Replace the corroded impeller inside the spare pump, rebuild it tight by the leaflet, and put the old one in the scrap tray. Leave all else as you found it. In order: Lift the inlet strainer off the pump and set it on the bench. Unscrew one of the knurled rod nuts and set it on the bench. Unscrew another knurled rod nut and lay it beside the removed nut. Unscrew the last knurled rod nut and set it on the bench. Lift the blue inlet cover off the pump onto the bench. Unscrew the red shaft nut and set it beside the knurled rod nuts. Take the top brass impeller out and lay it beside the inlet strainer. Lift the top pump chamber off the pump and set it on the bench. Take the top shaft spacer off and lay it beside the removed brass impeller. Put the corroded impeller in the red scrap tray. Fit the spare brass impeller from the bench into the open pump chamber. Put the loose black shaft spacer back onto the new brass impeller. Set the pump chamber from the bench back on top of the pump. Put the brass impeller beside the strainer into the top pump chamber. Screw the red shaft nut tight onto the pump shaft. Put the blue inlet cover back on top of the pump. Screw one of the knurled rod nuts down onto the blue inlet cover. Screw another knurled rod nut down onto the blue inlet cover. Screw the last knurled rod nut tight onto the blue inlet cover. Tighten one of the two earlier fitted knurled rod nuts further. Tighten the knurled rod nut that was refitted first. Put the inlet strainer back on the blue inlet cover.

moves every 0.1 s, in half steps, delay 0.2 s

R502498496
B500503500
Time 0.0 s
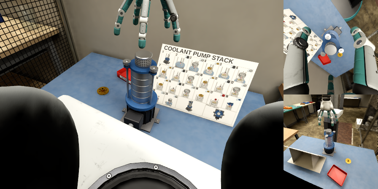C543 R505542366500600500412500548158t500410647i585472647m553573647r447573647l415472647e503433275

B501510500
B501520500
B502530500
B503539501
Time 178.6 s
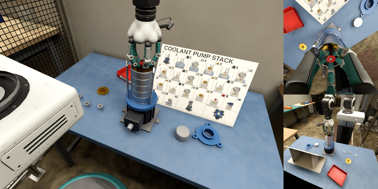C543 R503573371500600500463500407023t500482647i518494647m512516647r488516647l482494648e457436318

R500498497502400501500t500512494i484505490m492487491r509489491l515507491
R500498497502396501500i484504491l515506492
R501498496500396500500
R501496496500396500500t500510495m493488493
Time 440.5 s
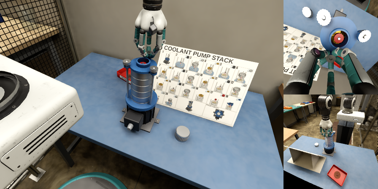C543 R509569384500600499450500587021t500483647i517495647m511515646r489516647l482495646e461439325

R501500498502606501500
R503500500500606500500
R503500500500608500500
R501500498501608498500
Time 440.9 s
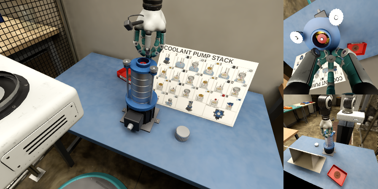C543 R508569384500600500527500596021t500483647i517495646m511516646r489516647l482495646e461439324

R501500498501608498500
R503500500500608500500
R503500500500606500500
R501500498501606498500
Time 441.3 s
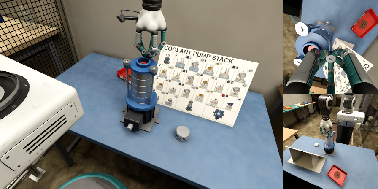C543 R508569384500600500588500548021t500483647i517495646m511516646r489516647l482494646e460439324

R503500497501608498500
R503500497500608500500
R503500497500608500500
R503500497501606498500i482506490r513483489
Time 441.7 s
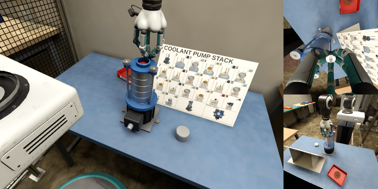C543 R508569385500600500596500471021t500482647i517495646m511516646r489516647l482494646e460439325

R501500496501606498500
R501500496500608500500
R501500496500608500500
R501500496500600500500
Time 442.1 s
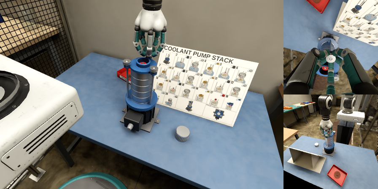C543 R509569385500600500547500412021t500483647i517495647m511516646r489516647l482495646e461439324

R500500497500588500500t500512493i485506491m490487491r511485490l514504492
R500502497500568500500t500505497i493503497m496494497r505494496l506502497
R500500497500546500500t500499500i499500500m499500500r499500500l499500500
R500500497500524500500i501500500m500501500
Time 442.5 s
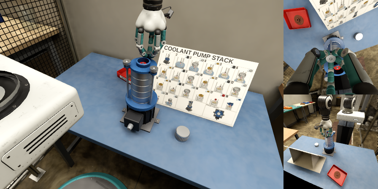C543 R509569385500600500475500403021t500483647i517495647m511516646r489516647l482495646e461439325

Rr499500500
R500502497500502500500t500499500i501500500m500501500r500501500l500499500
Rt500498500i502500500m501502500r499502500l498499500
Rt500493499i505498499m503505499r497504499l494498500
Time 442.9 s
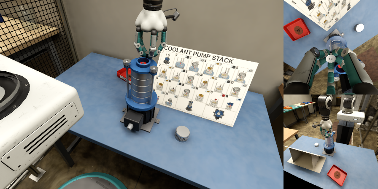C543 R509569385500600500455500411025t500481647i519494647m512517647r488517648l480495646e461439325

R500498497t500495499r497503499l494498500
R500496497501492498500m502502499r498501499l496498500
R500492497501478498500i501500500m500500501l500499500
R498492496500456500500t500501500l502500500
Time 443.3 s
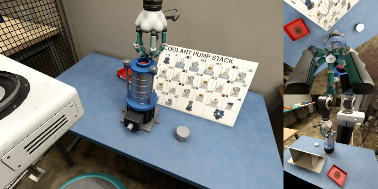C543 R509569384500600499454499411031t500476647i521493647m514519646r487520647l477493646e461439325

R500494497500434500500
R500498497500416500500
R500498497500402500500
R500496497500396500500
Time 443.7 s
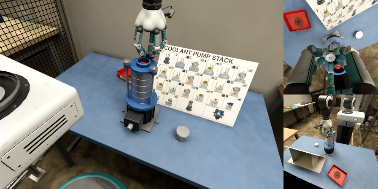C543 R509568384500600500484500401034t500475647i523493646m514521647r485520646l476492646e460439324

R500496497499396502500
R500498497499394502500
R501498498502394501500
R501498498502394501500
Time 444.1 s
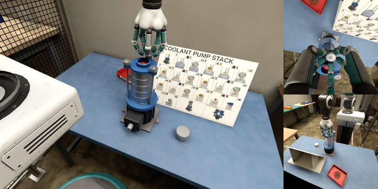C543 R508568384500600500556499417033t500476647i523493646m514520647r485520646l477492646e460439324

R500498497500394500500
R500500497500394500500
R500498497500396500500
R500498497500396500500
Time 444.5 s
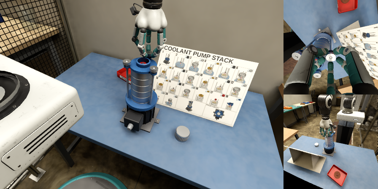C543 R509568384500600500599500483033t500476647i523493646m514520647r485520646l477492646e460439324

R500498497500394500500
R501500498500394500500
R501498498500394500500
R500498497500394500500
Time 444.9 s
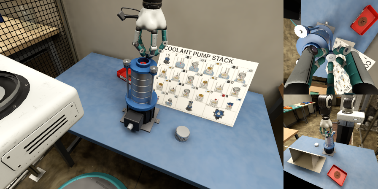C543 R508568384500600500581500558033t500476647i523493646m514520647r485520646l477492646e460439324

R500498497500394500500
R500500497500396500500
R500498497500396500500
R500498497500394500500
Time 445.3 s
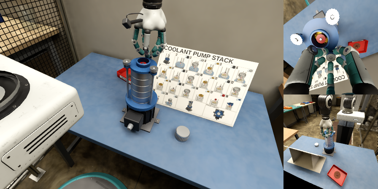C543 R509568384500600500515500599033t500476647i523493646m514520647r485520646l477492646e460439324

R500498497500394500500
R500500497500394500500
R500500497500394500500
R498498499500394500500
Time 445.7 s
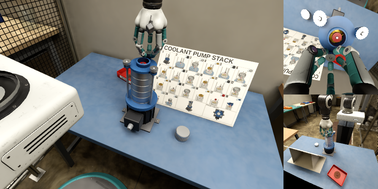C543 R509568384500600500448500586033t500476647i523493646m514520647r485520646l477492646e460439324

R500498500500396500500
R501500498500396500500
R500500497500398500500
R500500497500408500500
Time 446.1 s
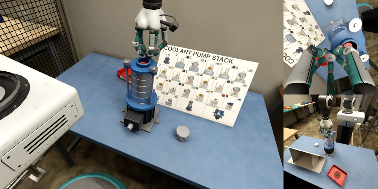C543 R508568384500600500401500514033t500476647i523493646m514520647r485520646l477492646e460439324

R500500497500424500500
R500504497500446500500
R500504497502470501500t500503500i498501500m499497500r502498500l502501500
Rt500505500i496501500m498496500r503497500l504501500
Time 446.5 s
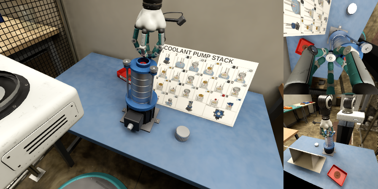C543 R509568384500600499415500448033t500476647i523493646m513520647r485520646l477492646e460439324

R501500496501508498500t500505500i496501500m498496500r503497500
R500500497501524498500t500505500i496501500m497496500r503496500l504501500
R500498497500540500500t500499500i495501500m501500500r503496500l504502500
R500500497500562500500i499500500r503496500l504502500
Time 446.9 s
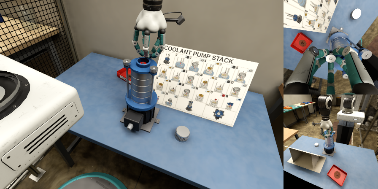C543 R509569384500600500421500439026t500479647i520493646m512517647r487518646l480493646e461439324

R500500497500580500500t500505498i497502498m496496497r502497498l503501498
R500500497500594500500t500510496i490504494m492490494r505491494l510502494
R500498497500602500500t500515493i483506490m488485490r509486490l516504490
R500498497500606500500t500514493i483506490m488484490r510484489l518505490
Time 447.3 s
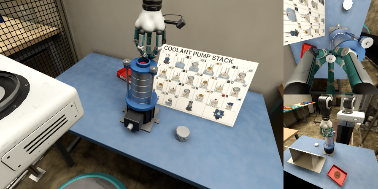C543 R508569384500600500402500478024t500479647i519493647m512516647r490516647l481495647e460439324

R500498497500606500500
R500498497500606500500r510485490
R500498497500604500500
R500498497500604500500
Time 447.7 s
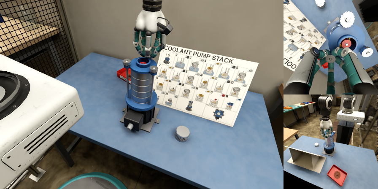C543 R508569384500600500415500553021t500481647i517494646m511515646r490515646l482495646e461439325

R500498497500606500500
R500498497500606500500
R500498497500606500500
R500498497500606500500
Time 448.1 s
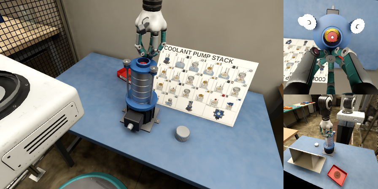C543 R508569384500600500478500598021t500481647i517494646m511515646r490516646l482495646e461439325

R500498497501604498500
R500498497501604498500
R500498497500606500500t500514493m489484489l516505491
R500498497500606500500
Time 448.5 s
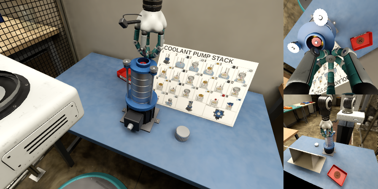C543 R509569384500600500554500584021t500481647i517494646m511515647r490516646l482495646e461439325

R500498497500604500500
R500498497500604500500
R500498497500606500500
R500498497501606498500
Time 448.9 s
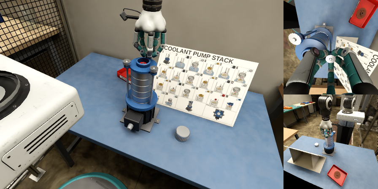C543 R509569384500600500598500521021t500482647i517494646m511515647r490516646l482495646e461439325

R500498497501606498500
R500498497500606500500
R500498497500606500500
R500498497500604500500
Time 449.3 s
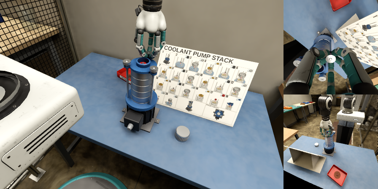C543 R509569384500600500588500453021t500481647i517494646m511515647r490516646l482495646e461439325

R500498497500604500500
R500498497500602500500t500514492i485506491m488484488
R500498497501594498500
R500498497501580498500t500510495i490504495m492489493r506490494l511503495
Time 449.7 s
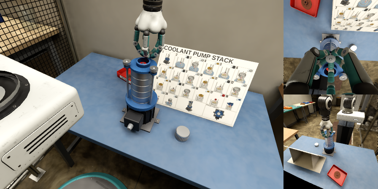C543 R509569384500600500519500402021t500481647i517493646m511515647r490516646l482495646e461439325

R500498497500558500500t500502499i498501499m498497499r502498499l503501499
R500498497500536500500t500499500i501500500m501500500r500501500l499500500
R500498497500518500500m501500500
Rt500499500m500501500r499500500
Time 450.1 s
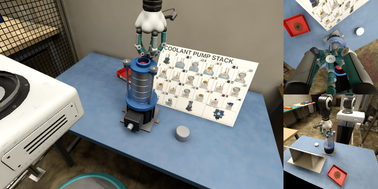C543 R509570384500600500465500406021t500481647i518494646m511515646r490516646l481495646e461439325

Ri501500499m500501499r499500499l499499499
Rt500497499i503499499m502503499r497503499l497499499
Rt500496499i504499499m502504499l496498499
R500496497500492500500i503499500m502503500l497499500
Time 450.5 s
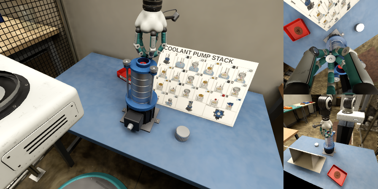C543 R509569384500600500454500411026t500479647i520493646m512516647r489518646l479495646e461439325

R498492499500480500500i501500501r499501501l499499501
R498492499500462500500i501500501
R500494497500440500500l501499501
R501496498500418500500r499499500
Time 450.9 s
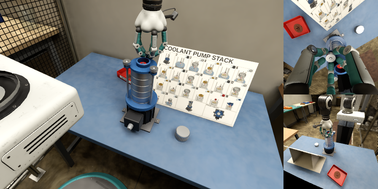C543 R509569384500600500460500408033t500475646i523492646m514519646r486520646l476494646e460439324

R501496498500404500500
R500498497502398501500
R500498497502396501500t500501500
R500496497500394500500
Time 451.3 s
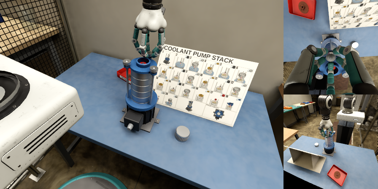C543 R509568384500600500526500403033t500475646i523492646m514519646r485520647l477493647e460439324

R501496498500394500500
R501498498500394500500
R500498497500394500500
R500498497500394500500
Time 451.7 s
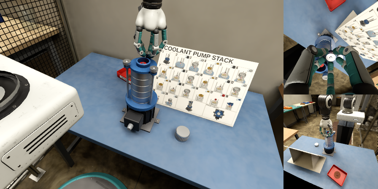C543 R509568384500600500587500451032t500476646i523492646m514519646r485520647l477493647e460439324

R500498497500396500500
R500500497500396500500
R500498497500394500500
R500498497500394500500
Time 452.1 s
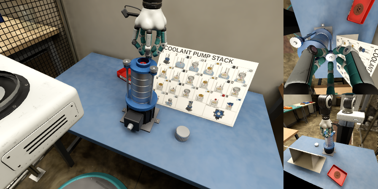C543 R509568384500600500596500528032t500476646i523492646m514519646r485520647l477493647e460439324

R500498497500394500500
R500500497500394500500
R500500497500394500500
R500498497500394500500
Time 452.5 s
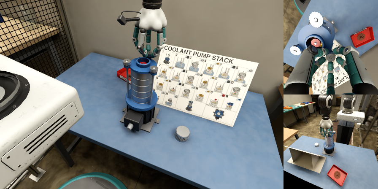C543 R508568384500600500547500588032t500476646i523492646m514519646r485520647l477493647e460439324

R501498498500396500500
R501498498500396500500
R500498497500394500500
R500498497500394500500
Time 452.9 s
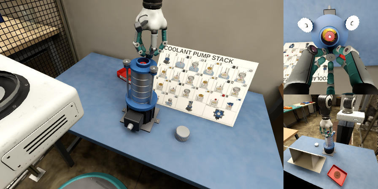C543 R509568384500600500471500596032t500476646i523492646m514519646r485520647l477493647e460439324

R500500497500394500500
R500500497500394500500
R500500497500394500500
R500500497500396500500
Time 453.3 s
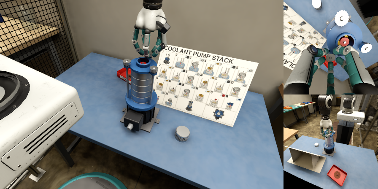C543 R509568384500600500416500554032t500476646i523492646m514519646r485520647l477493647e460439324

R500500497500398500500
R501500498501406498500
R501500498501420498500
R500502497500442500500
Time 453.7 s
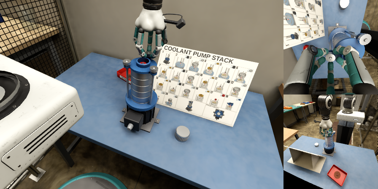C543 R509568384500600500405500470032t500476646i523492646m514519646r485520647l477493647e460439324

R498504496500464500500t500502500i499501500m499499500r502498500l503501500
R500504497t500504500i496502500m498497501r503496500l505502500
R500502497500506500500l505502500
R500500497500522500500t500504500i496502500m498498501r503496500l505502500
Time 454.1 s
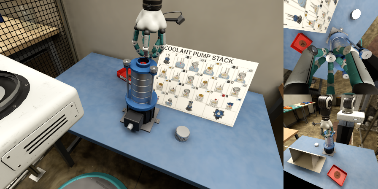C543 R509569384500600500422500437029t500477646i523492646m513518645r486519647l478493647e460439324

R500500497502536501500t500504500i496502500m501502500r503496500l501500499
R500500497502558501500t500499500i495502500r500500499
R500500497500578500500t500503498i495502497m495496497r504495496l508502496
R500500497500592500500t500508495i489504493m491489493r508489492l515504493
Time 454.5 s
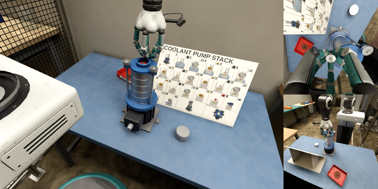C543 R509569384500600500414500449024t500480647i519494647m513515647r488516647l481495648e461439325

R500500497500600500500t500513493i483506489m488484490r511483489l520506489
R500498497500606500500r510484490
R500498497500606500500
R500498497500606500500r509485491
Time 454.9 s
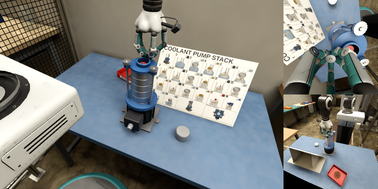C543 R509570384500600500403500522021t500481646i518494646m511515645r490515646l482495646e461439325

R500498497500606500500
R500498497500604500500i484507490l519505490
R500498497500604500500
R500498497500606500500
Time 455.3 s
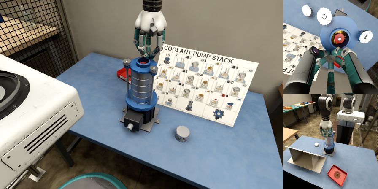C543 R509570384500600500448500585021t500481646i517493646m511515645r490515646l482495646e461439325

R500498497500606500500
R500498497500604500500
R500498497500604500500r508484490
R500498497500606500500
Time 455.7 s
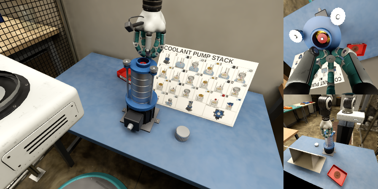C543 R509570384500600500524500597021t500481646i518494646m511515646r490515646l482495647e461439325

R500498497502606501500
R500498497502606501500
R500498497500606500500
R500498497500604500500
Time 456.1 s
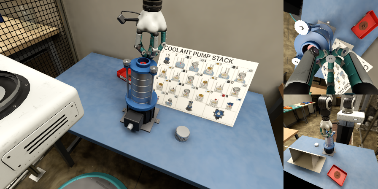C543 R509570384500600500586500551021t500481646i518494646m511515646r489515646l482494647e461439325

R500498497500604500500
R500498497500606500500
R500498497501606498500
R500498497501606498500
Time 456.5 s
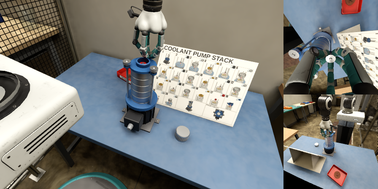C543 R509570384500600499597500475021t500481646i518494646m511515646r489515646l482494647e461440325

R500498497500606500500
R500498497500604500500
R500498497501604498500
R500498497501604498500
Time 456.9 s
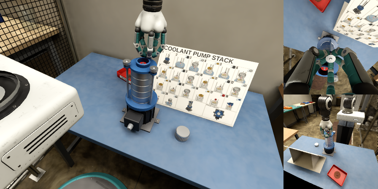C543 R509570384500600499558500419021t500481646i518494646m511515646r489515646l482494647e461440325

R500498497500596500500
R500498497500584500500t500509496i487505493m492489494r506488494l514505493
R500498497501562498500t500503499i496502498m497496498r502496498l505502498
R500498497501540498500t500499500i501500500m500501500r500501500l500499500
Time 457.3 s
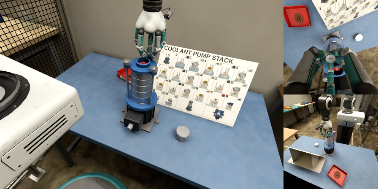C543 R509570384500600500487500401021t500481646i518494646m511515646r489515646l482494647e461440325

R500498497500520500500
Rt500499499m500501499r499500499l500500499
Ri501500499m500501499r499500499l499500499
Rt500498500i502499500m501502500r498502500l498499500
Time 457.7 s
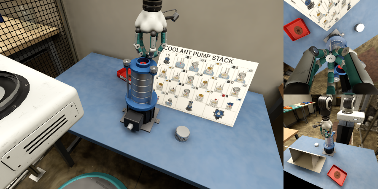C543 R509570384500600500455500411024t500479646i519493647m512516646r489516647l481494647e461439325

R500498497500498500500t500498500i503499500r498502500l498499500
R500494497500486500500i502500500m501501500r499501500
R500492500500470500500m501501500r499501500l497499500
R500492500500448500500i501500500m501501500r499501500
R500494497500426500500t500499501m501502501l499500500
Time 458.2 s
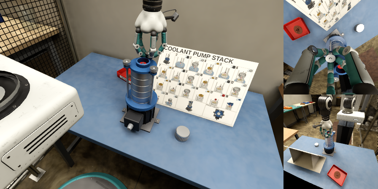C543 R509569384500600500458500409029t500477646i522492646m513518646r487518646l479493647e461439325

R500496497502410501500
R500496497502400501500
R501496498500396500500
R500498497500394500500r500501501
